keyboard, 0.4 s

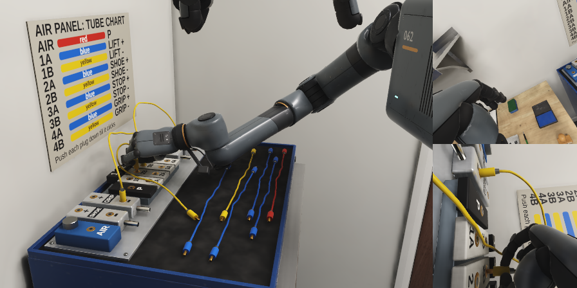R -209 391 920, -59 61 53, -80 -33 -50, 1, tips 16 34 107, 25 56 109, 6 45 64, -14 42 57. L 42 11 321, 0 100 0, 100 0 -1, 96, tips 17 13 122, 29 -106 123, 6 -107 125, -18 -107 121. Base. Camera 453, 0 35 94, 100 0 0

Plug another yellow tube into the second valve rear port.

R> d2 f6 s2 thumb -1 4 -2 index -1 -4 -2
